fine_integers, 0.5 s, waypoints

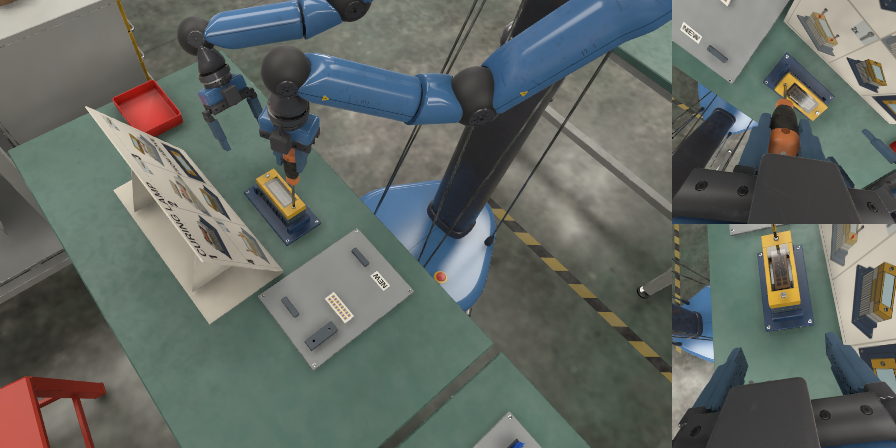R 512 -294 953, 0 57 -82, 100 0 0, 92. L 524 -99 1072, -1 0 -100, 47 -88 -1, 31. Base. Camera 844 347 1824, -35 -34 -88, -76 65 5
51195,-29428,95251,-18737,-18669,-5872,9161,52360,-9906,107206,-30440,-7539,119,3089,0,0,0

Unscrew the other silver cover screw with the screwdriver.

51195,-29405,95266,-18738,-18668,-5867,9161,52314,-9781,107004,-29698,-9915,105,46,-3,4,2
